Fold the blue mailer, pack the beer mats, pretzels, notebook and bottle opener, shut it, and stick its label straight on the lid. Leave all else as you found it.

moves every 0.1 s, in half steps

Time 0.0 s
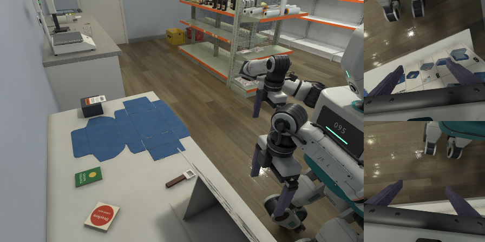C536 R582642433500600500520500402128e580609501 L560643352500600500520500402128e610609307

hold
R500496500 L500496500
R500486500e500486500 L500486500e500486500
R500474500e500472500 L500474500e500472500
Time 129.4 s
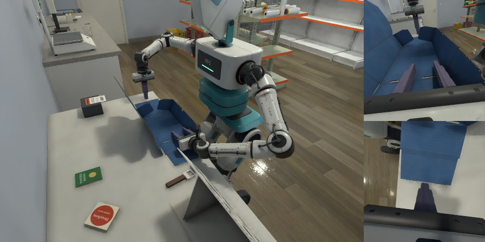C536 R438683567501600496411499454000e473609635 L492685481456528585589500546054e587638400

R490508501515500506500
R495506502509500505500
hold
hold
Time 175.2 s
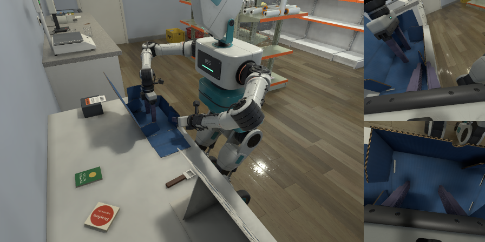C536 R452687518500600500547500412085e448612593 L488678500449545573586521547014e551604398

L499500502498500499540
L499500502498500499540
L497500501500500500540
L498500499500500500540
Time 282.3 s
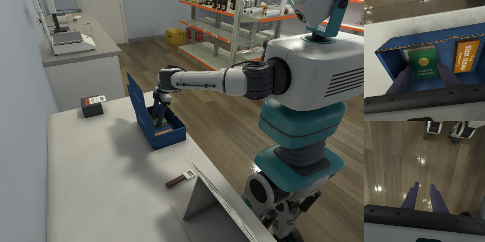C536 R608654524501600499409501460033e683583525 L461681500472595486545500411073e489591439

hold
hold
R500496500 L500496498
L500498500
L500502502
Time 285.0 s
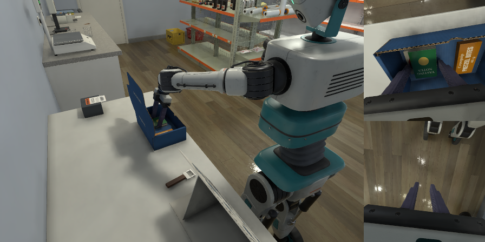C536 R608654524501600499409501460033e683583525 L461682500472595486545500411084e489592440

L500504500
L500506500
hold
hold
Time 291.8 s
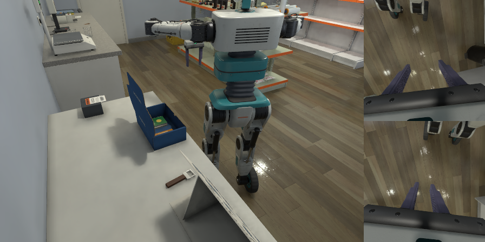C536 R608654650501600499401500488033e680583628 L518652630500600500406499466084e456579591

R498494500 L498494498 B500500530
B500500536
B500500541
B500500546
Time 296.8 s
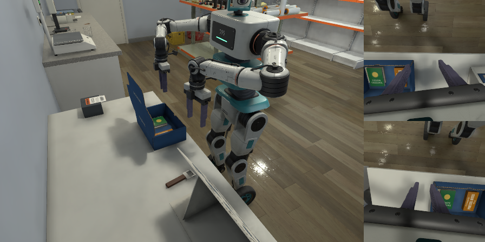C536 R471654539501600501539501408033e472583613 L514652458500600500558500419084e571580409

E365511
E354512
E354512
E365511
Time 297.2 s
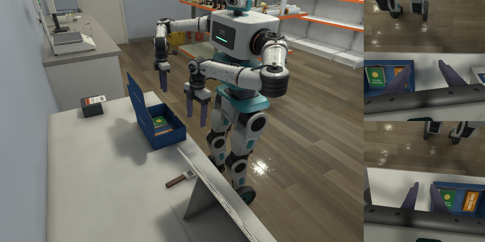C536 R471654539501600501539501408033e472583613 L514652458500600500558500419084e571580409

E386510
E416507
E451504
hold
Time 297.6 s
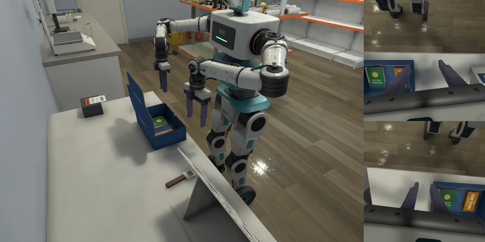C536 R471654539501600501539501408033e472583613 L514652458500600500558500419084e571580409

hold
hold
hold
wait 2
L499496482500500500496
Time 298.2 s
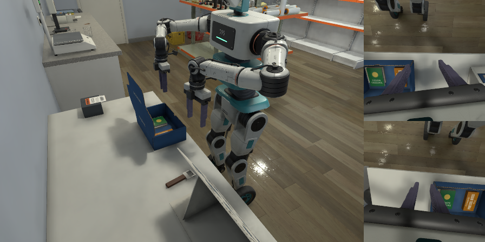C536 R471654539501600501539501408033e472583613 L514652458500600500558500419084e571580409

L499498462
L496506444498500499500
L492514433498500499496
L489516425498500499500
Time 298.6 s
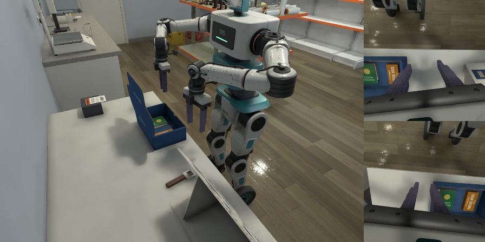C536 R471654539501600501539500408033e472583613 L513654447501600499558499419076e576580407

L485518419496500498496
L482522420
L481524424496500498496
L477526427
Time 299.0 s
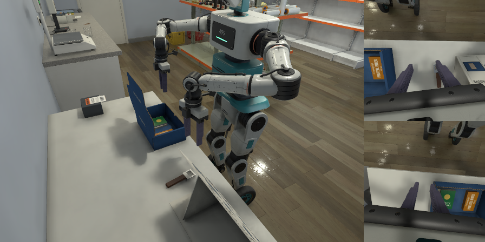C536 R471654539501600501539501408033e472583613 L510658429502600497558497419068e579581407

L472528429496502500496e486502503
L472532433
L470534439496500500496
L470538443
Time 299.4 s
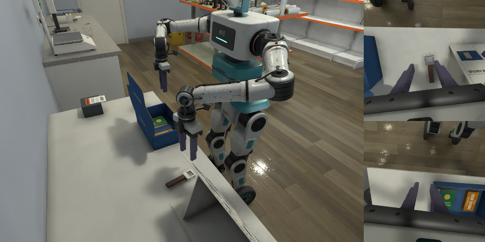C536 R471654539501600501539501408033e472583613 L503665414503600496557495418060e574583408

L469538450497500501496
L475532463497500501500
L481524474497500501496
L490512487
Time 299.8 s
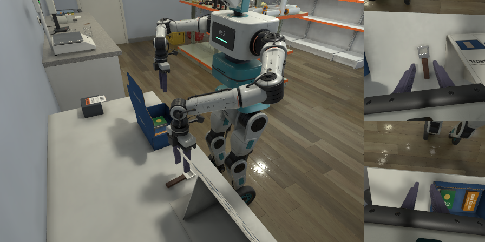C536 R471654539501600501539501408033e472583613 L498673405503600494557494418052e568586410

L497502497498500499496
hold
L499500502499500502497
hold
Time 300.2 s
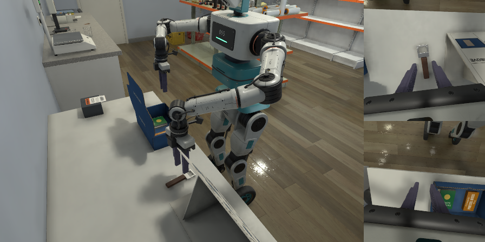C536 R471654539501600501539501408033e472583613 L497673405503600494557493418045e568586410

L500500500500500500500
hold
L500500500500500500497
L499506497
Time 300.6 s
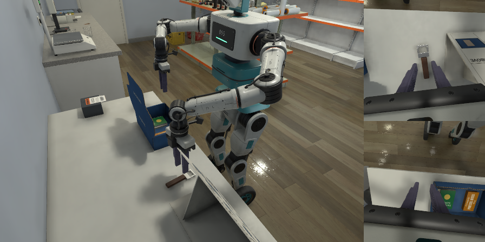C536 R471654539501600501539501408033e472583613 L497673405503600494557493418042e568586410

L499514493500502500500
L499520493
L499524493500502500500
L498530495500502500500
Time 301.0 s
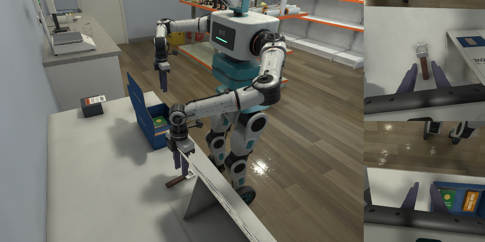C536 R471654539501600501539501408033e472583613 L497677403503600494556493417042e567588411

L498532495500504500500
L500532496
L501530498
L500524500
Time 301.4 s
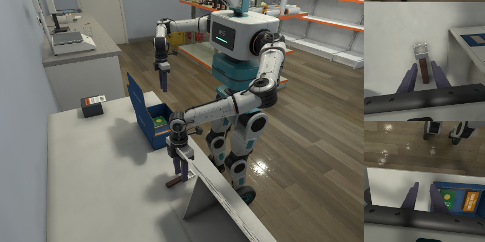C536 R471654539501600501539501408033e472583613 L497684403503600494555493416042e565592412

L497518501e491502505
L497510501
hold
hold
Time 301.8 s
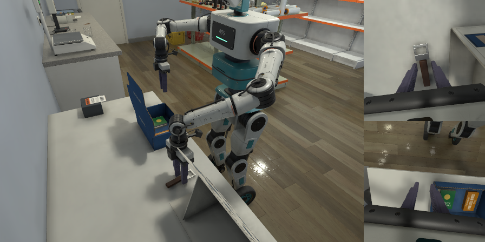C536 R471654539501600501539501408033e472583613 L497687403503600494555493416042e564592413

hold
L500500500500500500493
hold
L500500500
L500500500500500500504
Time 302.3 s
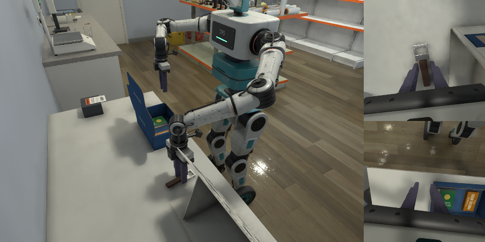C536 R471654539501600501539501408033e472583613 L497687403503600494555493416035e564592413

L500500500500500500493
hold
hold
L500500500500500500504
L500500500500500500493
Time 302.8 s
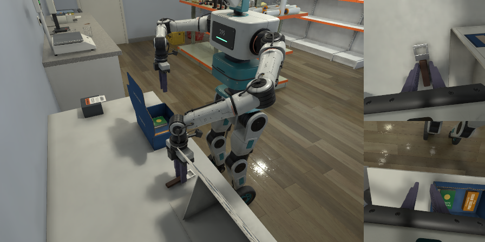C536 R471654539501600501539501408033e472583613 L497687403503600494555493416028e564592413

hold
L500500500500500500493
hold
hold
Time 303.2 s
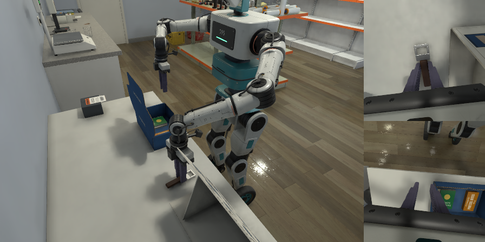C536 R471654539501600501539501408033e472583613 L497687403503600494555493416022e564592413

L500500500500500500493
hold
hold
L500500500500500500504
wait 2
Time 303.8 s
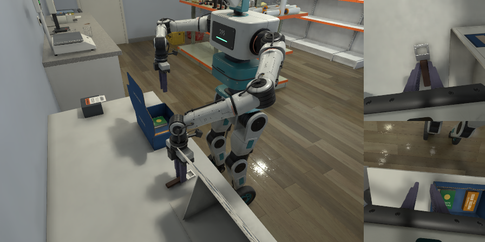C536 R471654539501600501539501408033e472583613 L497687403503600494555493416021e564592413

hold
L500500500500500500504
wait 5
L501482503
L502464505
L504446511
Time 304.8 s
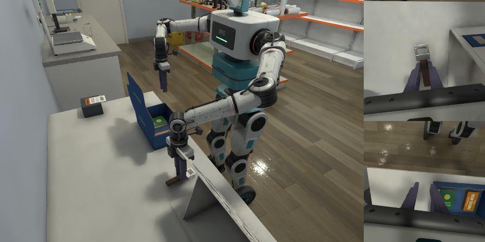C536 R471654539501600501539501408033e472583613 L497683403503600494555493416021e566590412

L508436517
L511430535500502500500
L514432554503504499500
L507442569503504499500e507474494
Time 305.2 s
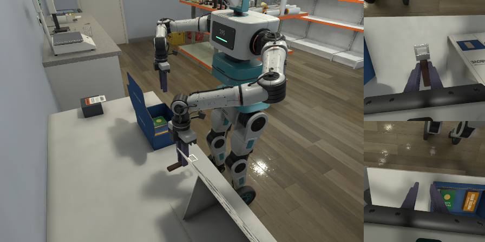C536 R471654539501600501539500408033e472583613 L499668411502600494553493416021e571584409

L500456576503504499500e494480499
L492468575503506499500e480488507
L483474575
L475478578503504499500
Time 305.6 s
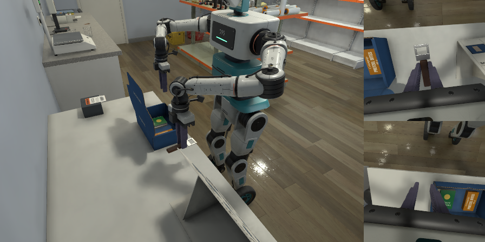C536 R471653539501600501539501408033e472583613 L497660428502600495550494414021e567581410

L471482581501504498500
L468484584500504500500
L465486587500504500500
L464492584502504501500e439496535
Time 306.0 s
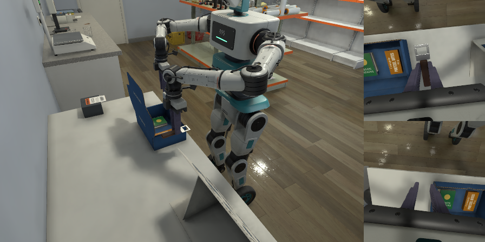C536 R471654539501600501539501408033e472583613 L490656446503600495548494412021e555581415

L461498579
L459504580500502500500
L456508581
L457512579497502501500
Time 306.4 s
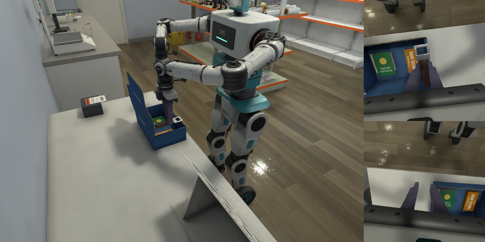C536 R471654539501600501539501408033e472583613 L481657465503600495546494412021e541582426

L459514574
L465518566e455506554
L469524556
L472542545500502500500
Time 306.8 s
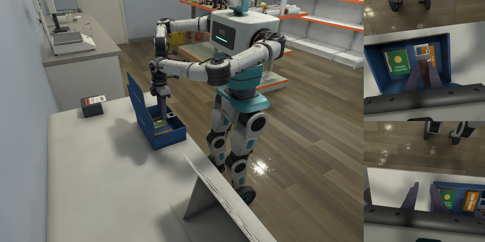C536 R471654539501600501539501408033e472583613 L473661479503600494546493411021e531584438

L477560534
L482558523
L488546512501500503500
L494524504
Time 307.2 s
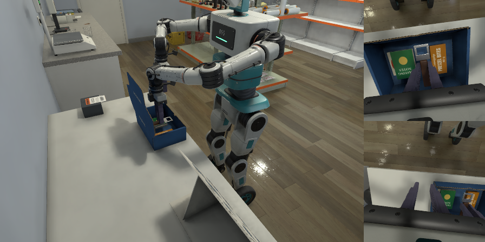C536 R471654539501600501539501408033e472583613 L469673485504600494545493411021e527591446

hold
L500500500
hold
L500502500
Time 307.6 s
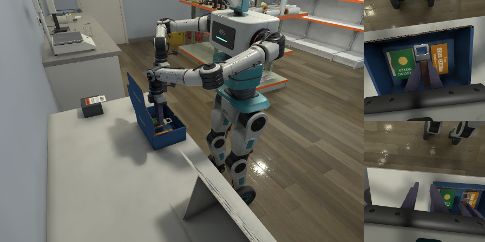C536 R471654539501600501539501408033e472583613 L469674485503600494545493411021e527592446

L500508500
L498514499
L499522497
L499530497
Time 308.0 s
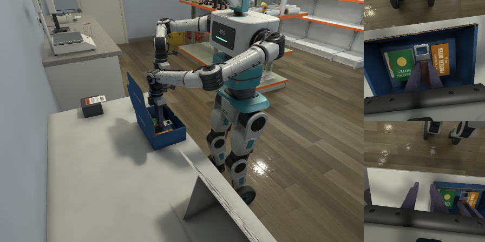C536 R471654539501600501539501408033e472583613 L469678485503600494545493411021e527593447

L498532499
L496530498
L498524499e497506507
L498518499
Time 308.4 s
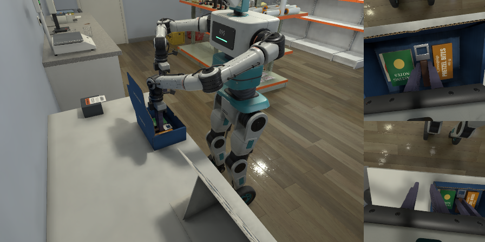C536 R471654539501600501539501408033e472583613 L468684485503600494545493411021e527596449

hold
L500502500
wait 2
L500502500
L500504500
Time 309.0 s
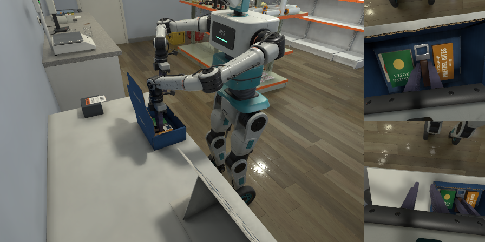C536 R471654539501600501539501408033e472583613 L468685484503600494545493411021e527597449

L500504500
L500504500
L502506501
L502508501
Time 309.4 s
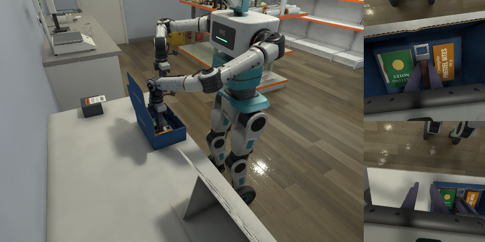C536 R471654539501600501539501408033e472583613 L468686484503600494545493411021e527597449

hold
L500498500
hold
hold
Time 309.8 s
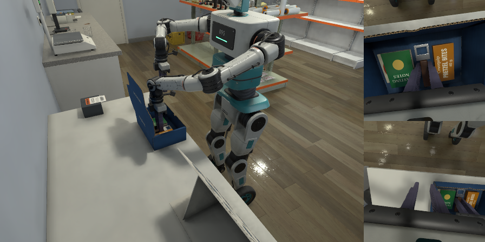C536 R471654539501600501539501408033e472583613 L468686484503600494545493411021e527597449

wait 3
L500498500500500500514
L502498501500500500509
hold
hold
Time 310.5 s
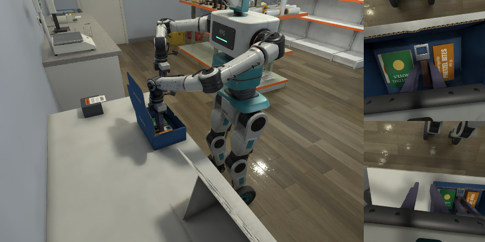C536 R471654539501600501539501408033e472583613 L469686485503600494545493411035e527597449

hold
hold
hold
hold
R496492498500506500505 L500484500
